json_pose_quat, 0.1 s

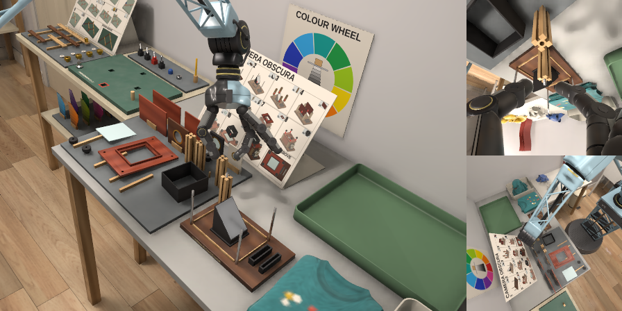R 696 -190 158, -31 -39 -87, 73 -68 4, 34, tips 0 -29 176, 30 124 158, 0 28 178, -30 123 158. Camera 55 -749 768, 62 52 -59, 69 -72 10
{"arm": {"position": [0.696, -0.190, 0.158], "rotation": [0.120, 0.889, 0.378, -0.228], "gripper": 0.034, "thumb": [0.000, -0.029, 0.176], "index": [0.030, 0.124, 0.158], "middle": [0.000, 0.028, 0.178], "ring": [-0.030, 0.123, 0.158]}}

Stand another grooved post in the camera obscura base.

{"arm": {"position": [0.706, -0.178, 0.158], "rotation": [0.082, 0.935, 0.244, -0.246], "index": [0.030, 0.124, 0.157], "ring": [-0.030, 0.124, 0.157]}}
